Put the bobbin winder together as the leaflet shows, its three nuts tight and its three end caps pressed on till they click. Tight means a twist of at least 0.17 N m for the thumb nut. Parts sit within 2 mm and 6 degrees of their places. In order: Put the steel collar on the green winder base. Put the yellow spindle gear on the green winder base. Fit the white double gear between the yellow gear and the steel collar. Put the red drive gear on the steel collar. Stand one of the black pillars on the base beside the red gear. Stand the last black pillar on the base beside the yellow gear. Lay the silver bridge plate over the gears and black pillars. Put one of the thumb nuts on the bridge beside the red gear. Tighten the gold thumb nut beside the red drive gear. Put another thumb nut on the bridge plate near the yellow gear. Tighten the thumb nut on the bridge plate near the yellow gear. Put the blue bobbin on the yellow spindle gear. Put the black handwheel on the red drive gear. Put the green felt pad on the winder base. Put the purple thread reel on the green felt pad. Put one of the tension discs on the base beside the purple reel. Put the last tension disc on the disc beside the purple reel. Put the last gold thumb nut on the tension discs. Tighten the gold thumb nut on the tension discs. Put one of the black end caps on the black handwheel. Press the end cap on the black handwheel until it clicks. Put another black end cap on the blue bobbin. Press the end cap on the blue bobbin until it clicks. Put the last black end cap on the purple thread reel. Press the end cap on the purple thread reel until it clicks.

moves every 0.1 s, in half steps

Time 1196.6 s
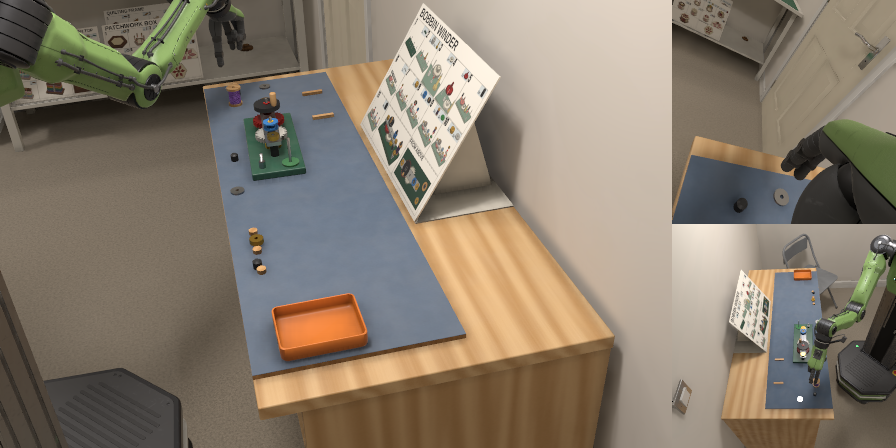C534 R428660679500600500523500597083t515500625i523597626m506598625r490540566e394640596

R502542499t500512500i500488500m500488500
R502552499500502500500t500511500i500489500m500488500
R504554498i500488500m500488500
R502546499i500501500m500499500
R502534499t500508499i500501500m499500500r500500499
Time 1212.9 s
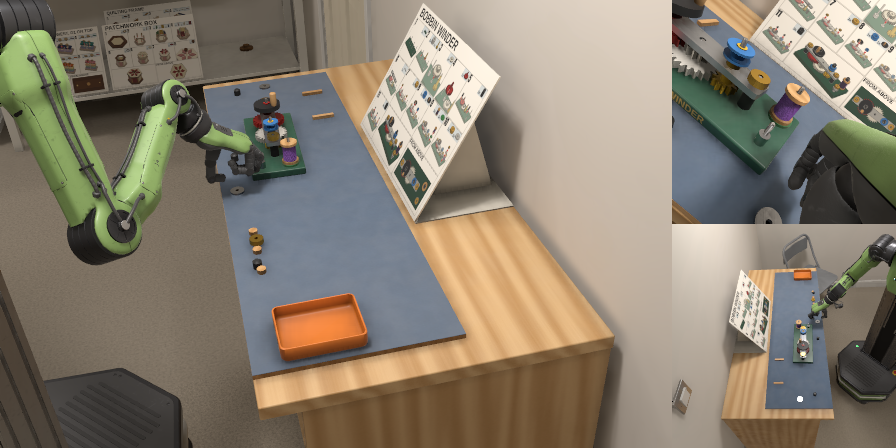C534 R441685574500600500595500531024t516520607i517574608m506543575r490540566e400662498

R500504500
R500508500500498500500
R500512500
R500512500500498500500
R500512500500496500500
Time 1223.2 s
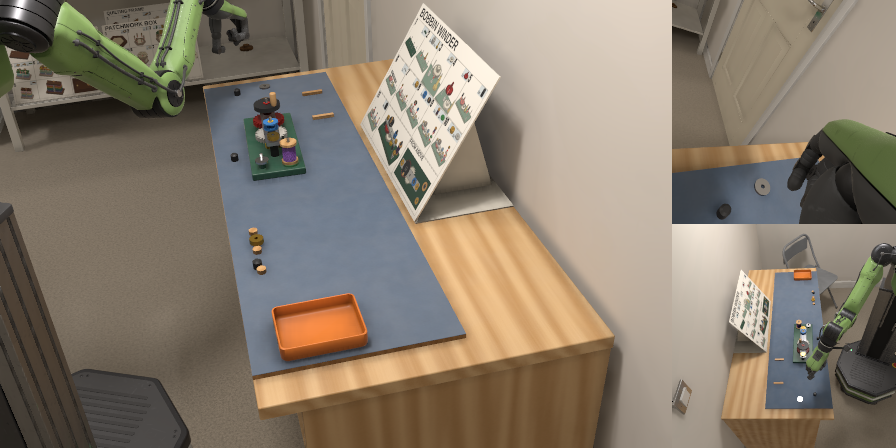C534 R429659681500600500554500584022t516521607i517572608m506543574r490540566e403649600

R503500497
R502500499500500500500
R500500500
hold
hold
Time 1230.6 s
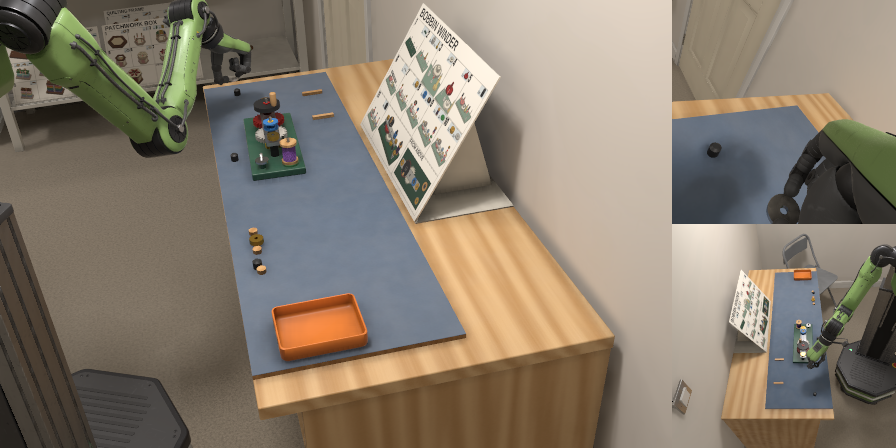C534 R431670661497600504571499571011t517528607i518564608m506544564r490542558e406660581

R463464405499512503500
R463464407498512501500
R469468419498510501500
R477474436498508501500
R487484462498506501500
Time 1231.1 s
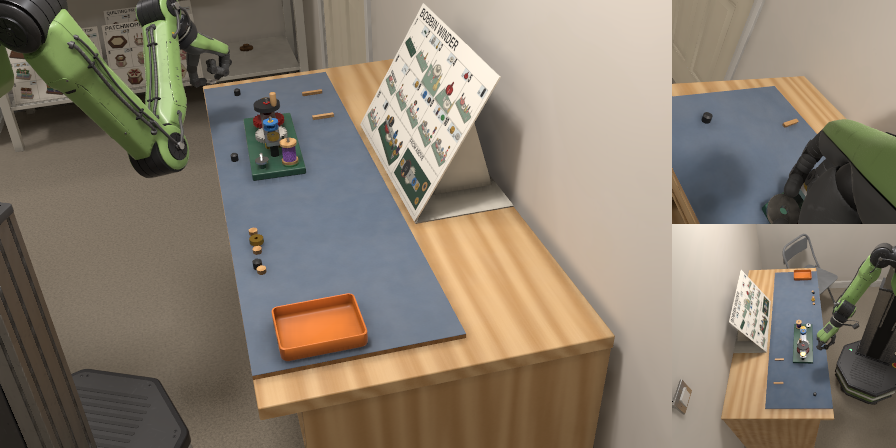C534 R423662640497600505577499564011t517528607i518564608m506544564r490542558e407664568

R493494485
hold
hold
hold
B500500497
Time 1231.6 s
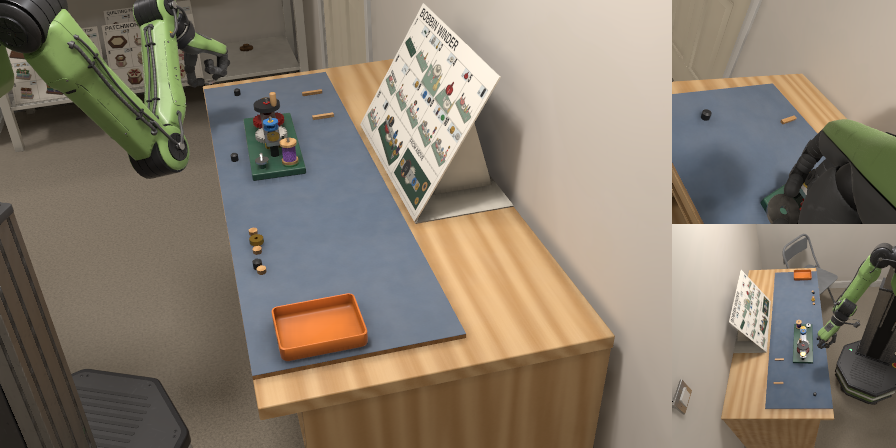C534 R423662639497600504577500564011t517528607i518564608m506544564r490542558e408664567

B500500488
B500500475
R502500499 B500500462
B500500451
B500500442
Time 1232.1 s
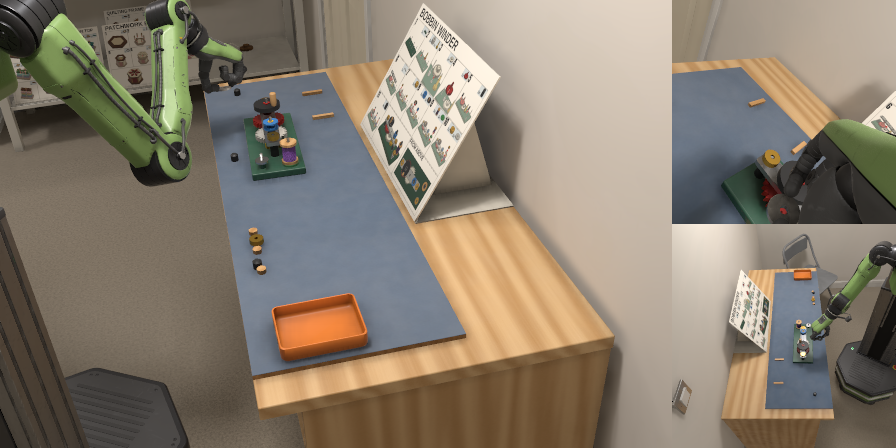C534 R434662626497600504584500554011t517528607i518564608m506544564r490542558e410664559

R499500498 B500500434
B500500428
B500500423
B500500421
B500500421
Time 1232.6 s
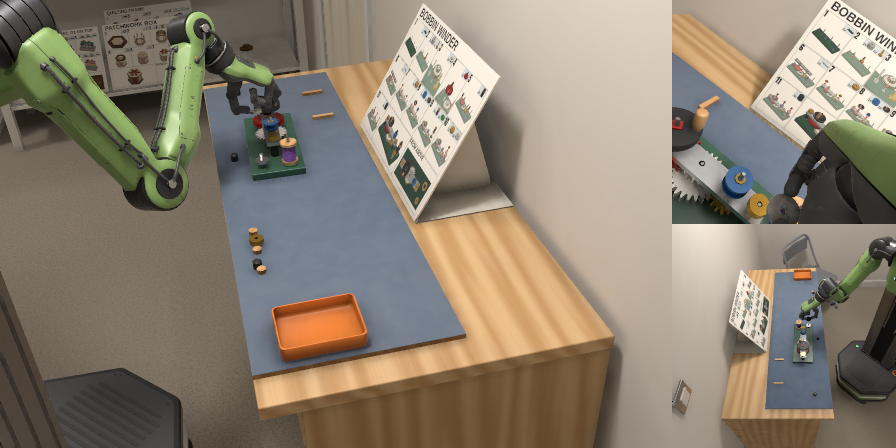C534 R453662594498600505596500529011t517528607i518564608m506544564r490542558e412664537

B500500422
B500500426
B500500432
B500500440
B500500449
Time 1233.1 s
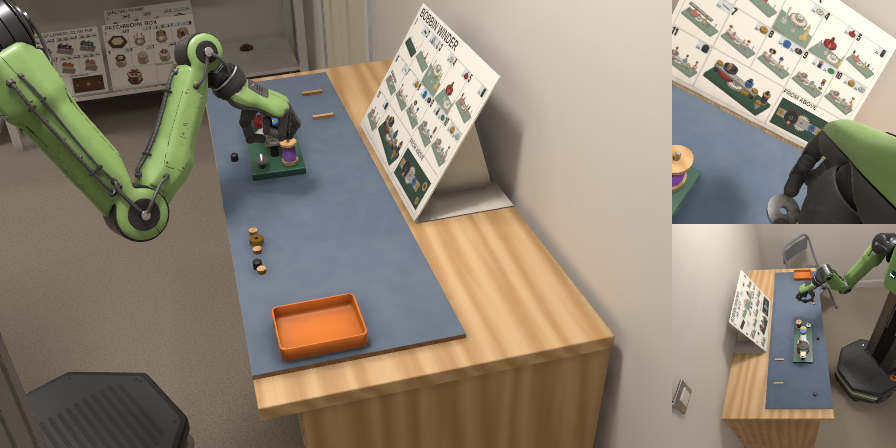C534 R462662561500600505600500504011t517528607i518564608m506544564r490542558e408664515

B500500460
B500500472
B500500485
R501498502
hold
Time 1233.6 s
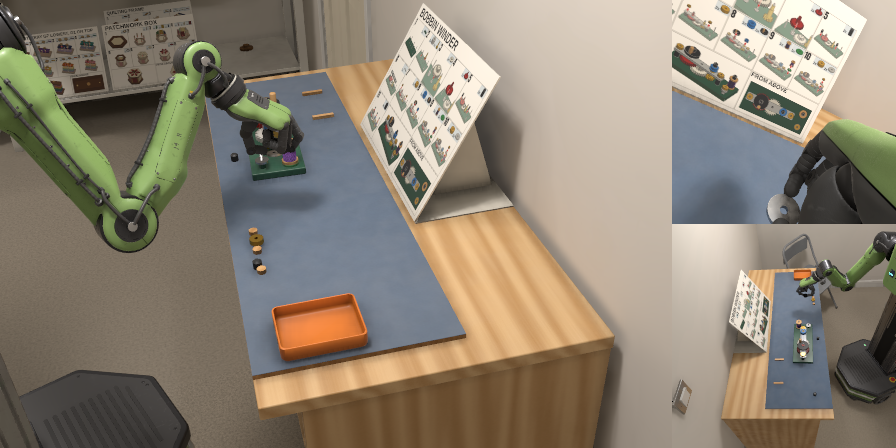C534 R464661552500600505600500497011t517528607i518564608m506544564r490542558e405664508

R501500502
hold
hold
R495506518500490500500
R490512535500480500500
R487516543500476500500
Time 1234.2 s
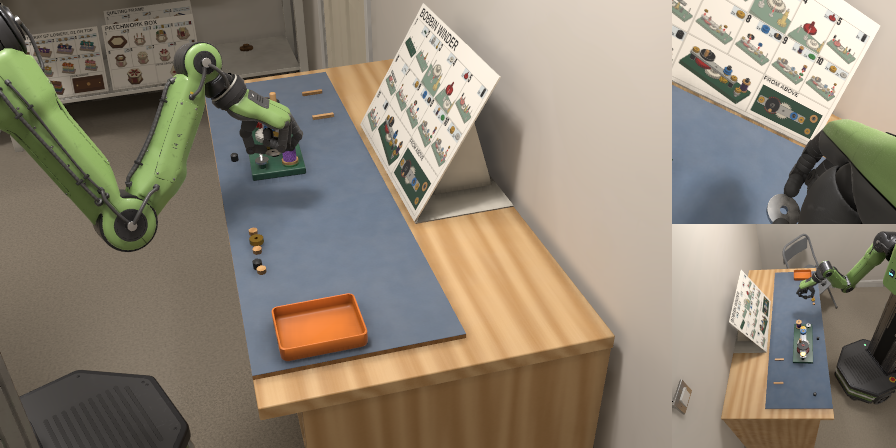C534 R463663556499600505600500504011t517528607i518564608m506544564r490542558e403665511

R487516543500476500500
R487516543500476500500
R487516543500476500500t501503499
R486518546500476500500
R485518549500474500500
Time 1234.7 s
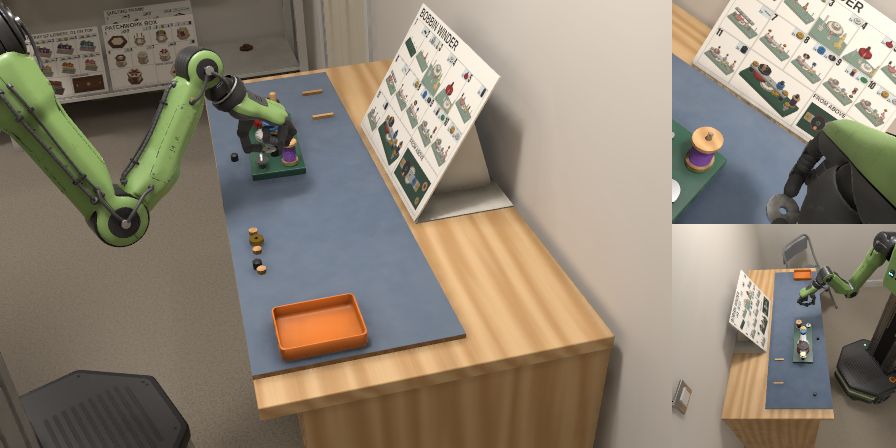C534 R459667567498600505597501526011t518528607i518564608m506544564r490542558e397668520

R484518551502474499500
R483518554502474499500
R482522566502470499500
R478528576500466500500
R480528567500470500500
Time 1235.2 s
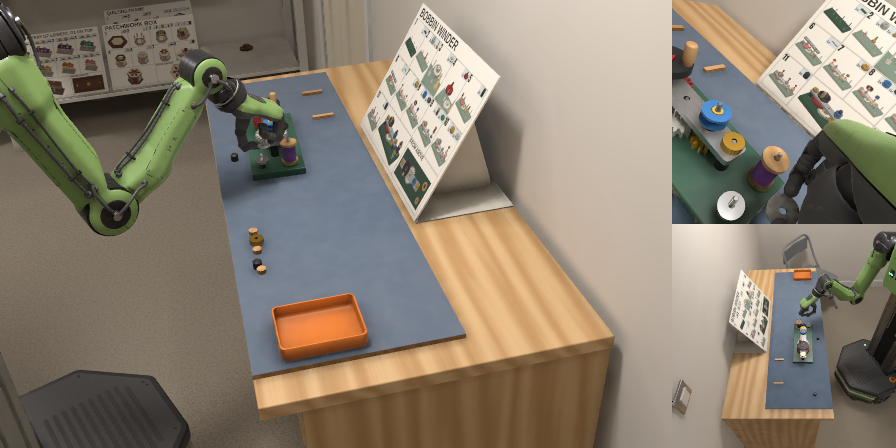C534 R455673583497600504586500551011t518528607i518564608m506544564r490542558e390669532

R485524549500480500500
R490522527502488499500
R494520511
R497514503
R499504503
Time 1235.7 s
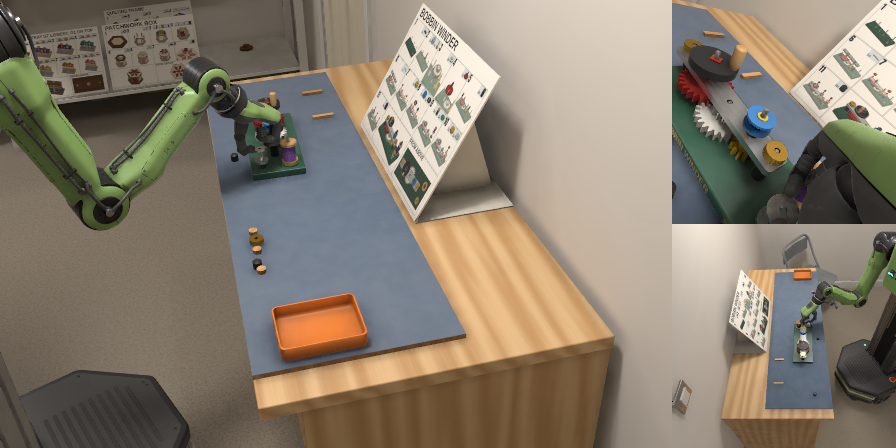C534 R452679589497600504580500560011t518528607i518564608m506544564r490542558e385669536

hold
hold
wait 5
R502500499
R501504497
R501508497
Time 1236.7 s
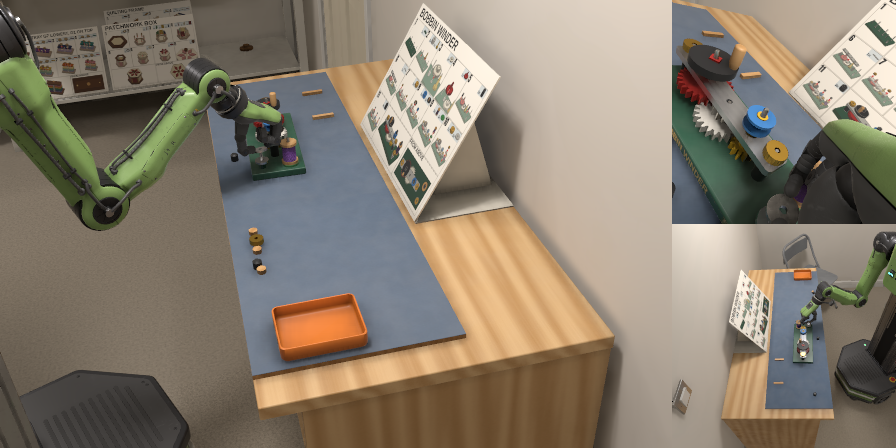C534 R453679589497600504580500559011t518528607i518564608m506544564r490542558e385669536

R500510500
R500512500
R500512500
R500512500
R500512500500500500500
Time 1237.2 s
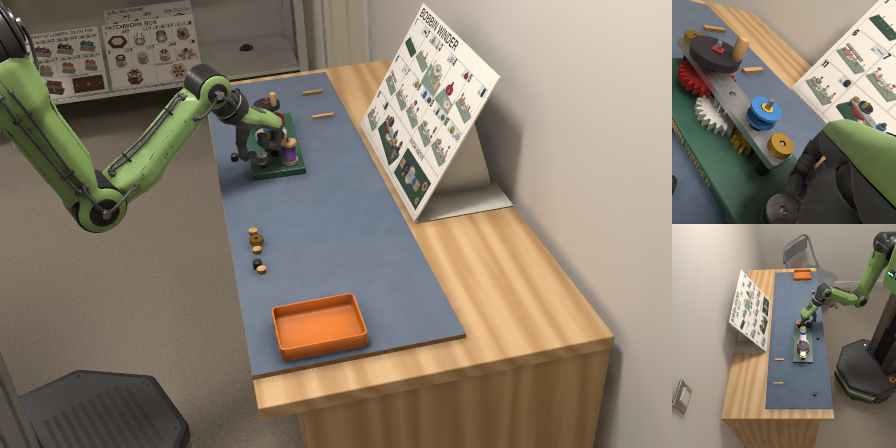C534 R453682590497600504581500559011t518528607i518564608m506544564r490542558e384670535

R499512498
R500508500
R500504500
hold
hold
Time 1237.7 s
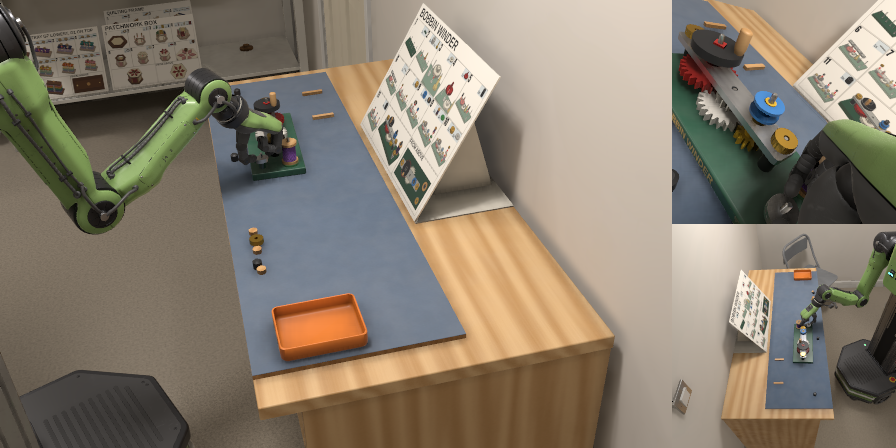C534 R453684589497600504581500559011t518528607i518564608m506544564r490542558e383670535

hold
Rt499503498
Rt500501499i500499499
Rt500499500i500501500
R500498500t500498500i500502500
Rt500496501i500503500
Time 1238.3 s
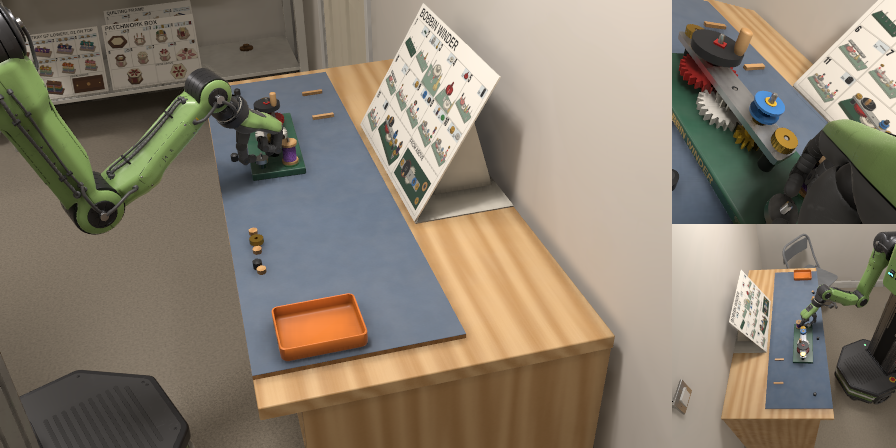C534 R453684589497600504581500559013t518527607i518565608m506544564r490542558e383670535

Rt499493501i499508500m500499504r500499503
Rt499495500m500500506r500499505
Rt499498499i499504500m500500506r500499505
Rm500500505r500499505
Rm500500504
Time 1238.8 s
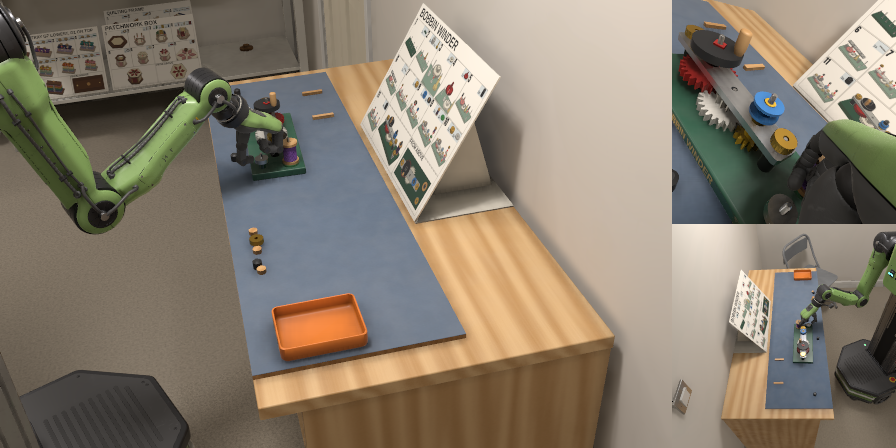C534 R453684589497600504581500559022t517521607i517572608m506543571r490541564e383670535

hold
Rm500501502
R501498502m500501502
R501488502497496499500m500501502
R503474501497494499500m500501502
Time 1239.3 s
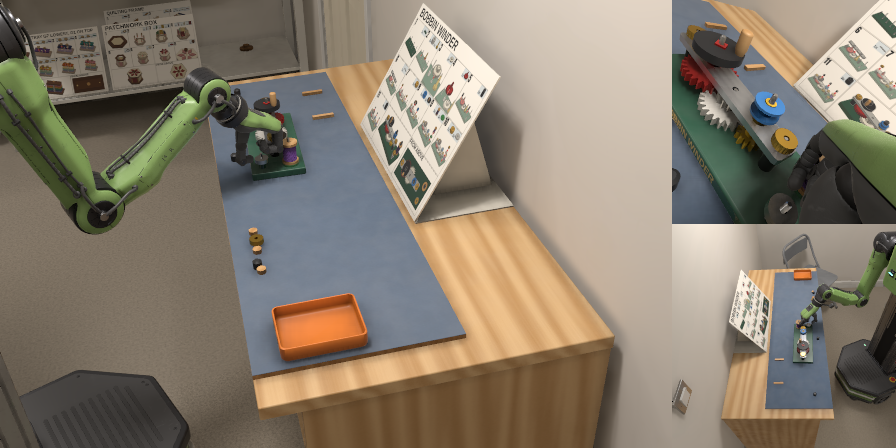C534 R452683589497600504580500560022t517521607i517572608m506543574r490540566e383670535

R502454499497494497500
R500440491497496497500
R499434474495502498500m500500499
R500434458495508498500
R503440444497518499500
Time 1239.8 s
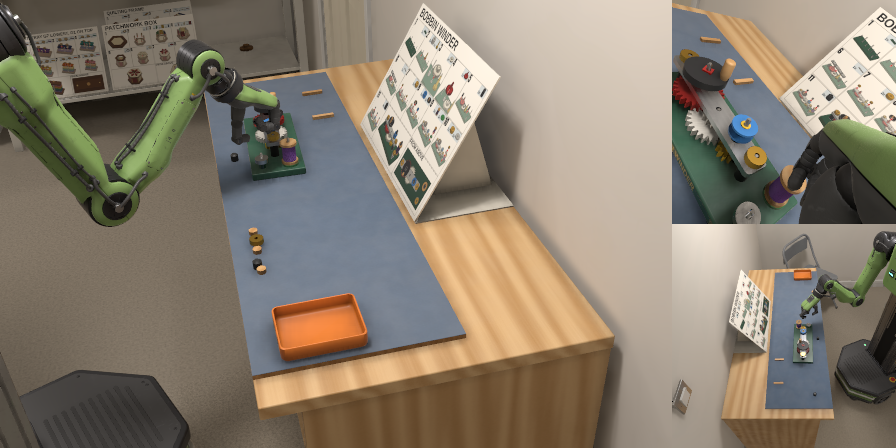C534 R453668584500600500580500560022t517521607i517572608m506544575r490540566e391668536

R502448437498524501500
R501460445498524501500
R501472460500518500500
R501486478500510500500
R500494491
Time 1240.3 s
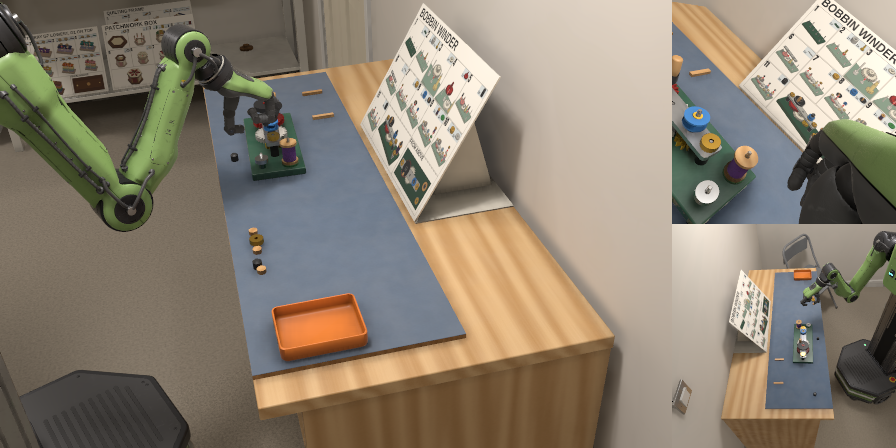C534 R453659572500600500589500546022t517521607i517572608m506544574r490540566e398667530

hold
hold
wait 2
Ri500501501
Rt500496507i498507509
Rt502485515i498519516
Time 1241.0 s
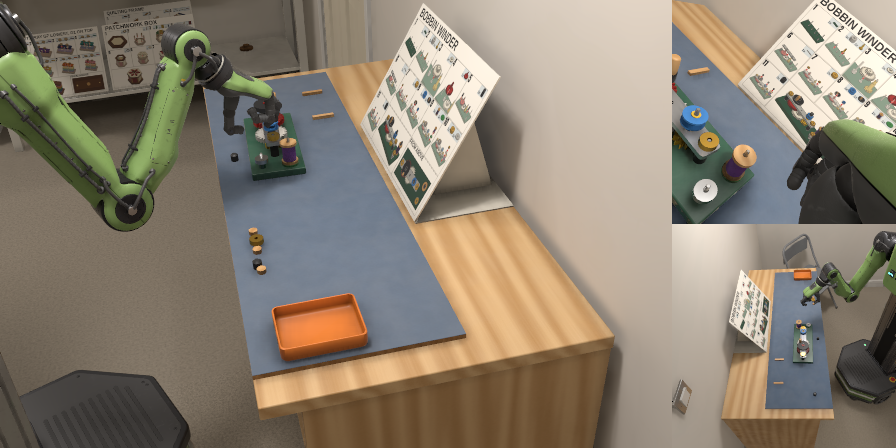C534 R453659572500600500589500546027t517519611i515578615m506544574r490540566e398667529

Rt500474516i499524514
Rt500473508i501523505
Rt498482501i501512500
Rt497492499i500505499
Rt498497499
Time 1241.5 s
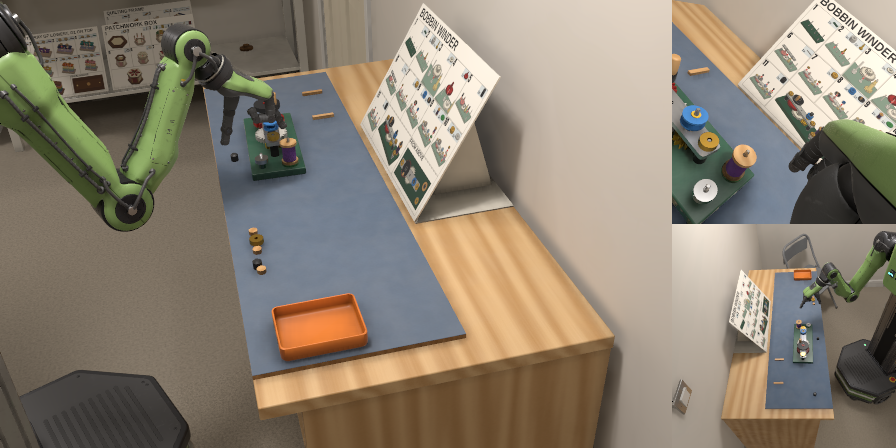C534 R453659572500600500589500546071t516489623i515605624m506544574r490540566e398667529

hold
R501504493500504500500t500511501i500493501
R502510479500510500500t500517502i500489502
R500518462500518500500t500515501i500487501
R500526443500526500500t500512500i500487500
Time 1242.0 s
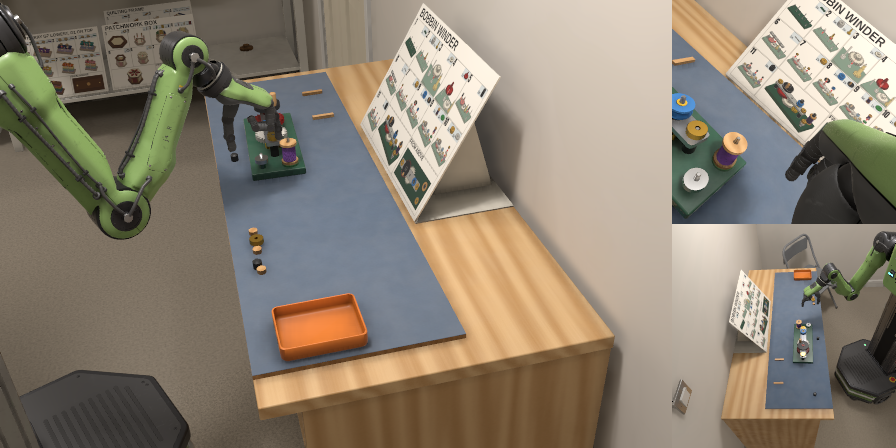C534 R453661566500600500593500537048t515504625i515592626m506544574r490540566e397667525

R501530436500530500500t500511500i500489500
R502526442500528500500t500513500i500489500
R502522453500524500500t500511500i500488500
R502520457500520500500t500501500i500498500
R500520458500520500500t500506499i500494499m500500497r500500498
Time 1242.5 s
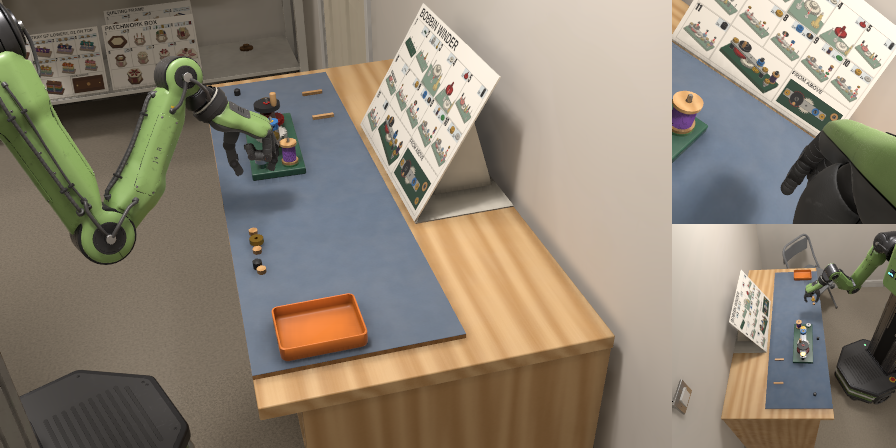C534 R454668553500600500599500515029t515517625i515578626m506544574r490540565e395668507

R501520455500522500500t500502500i500496500m500499500r500500501
R501520455500522500500t500499500i500499500r500500501
R501520455498522501500t500504499i500495499m500499500r499500500
R501520455498522501500t500501500i500499500m500500501r500500501
R501522455500522500500
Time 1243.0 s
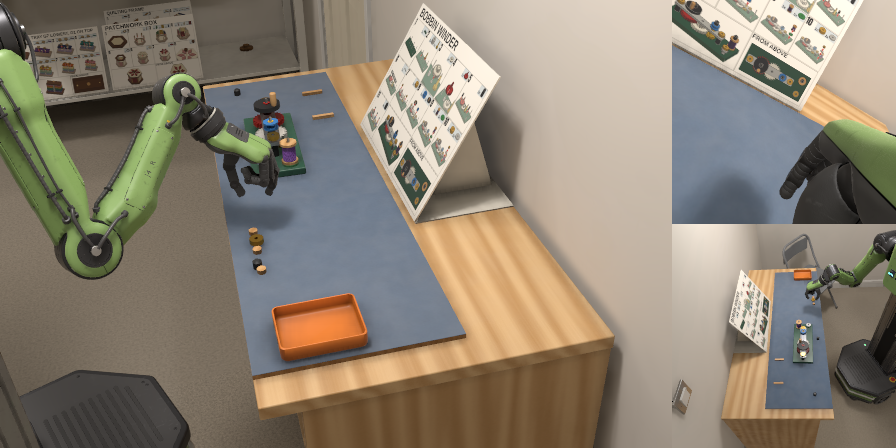C534 R454673541500600500600500495021t515521624i515572625m506543574r490540566e393666494

R500522456500522500500m500501501r500500501
R500520456500522500500
R502520457500524500500
R503526454500524500500
R502528462500518500500
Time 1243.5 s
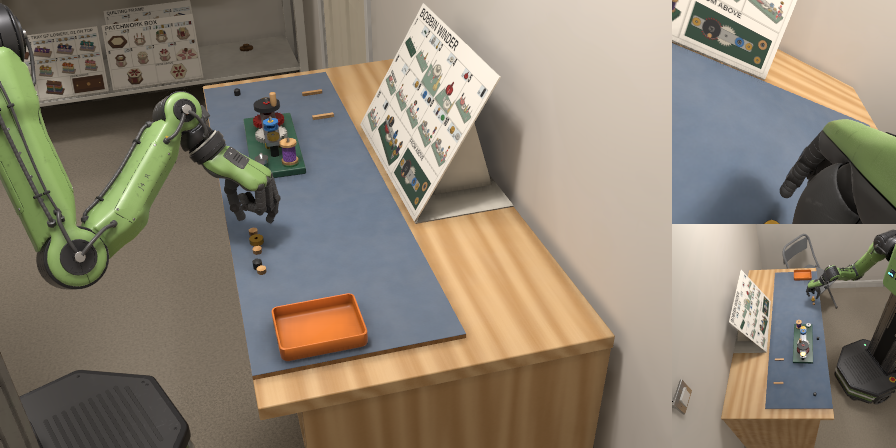C534 R454680530500600500596500474023t515521624i515573625m506544574r490540567e391662481

R500528476
R499522489
hold
hold
hold
R500508500500496500500
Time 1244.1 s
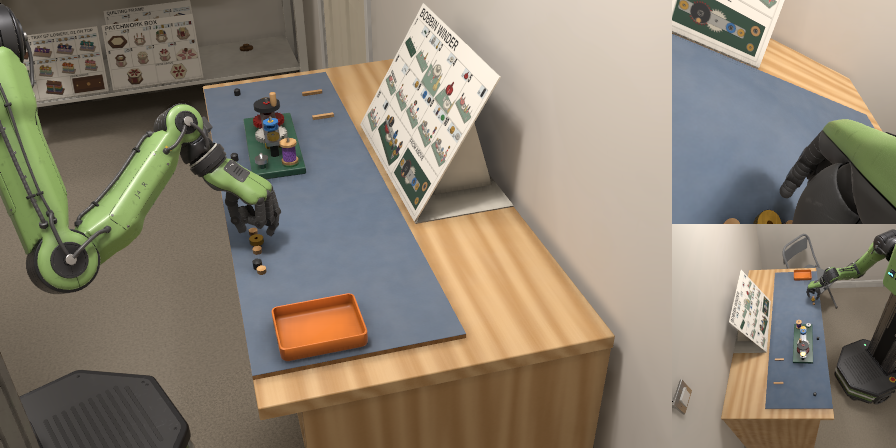C534 R454683527500600500596500472023t515521624i515573625m506544574r490540567e389661477

R500516500498492501500
R500520500498492501500
R500518500500494500500
R500514500502496499500
R500510500500496500500
